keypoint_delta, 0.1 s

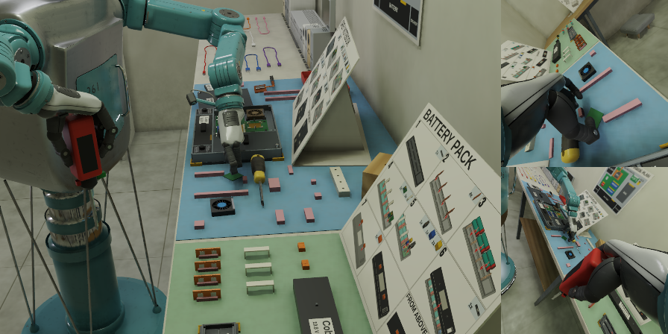R -285 386 844, 1 99 15, 79 -10 60, 35, tips 16 13 124, 22 63 126, 4 64 125. L -72 597 1170, 0 100 0, -20 0 98, 29, tips 16 -17 107, 16 -77 108, 6 -44 75. Base. Camera 624, -2 45 89, 100 5 0

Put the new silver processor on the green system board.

R500499500512498509488501491t505544486i497473488m500485493 L508502505500500497499500505t499500500i500500500m500500500 B500500500
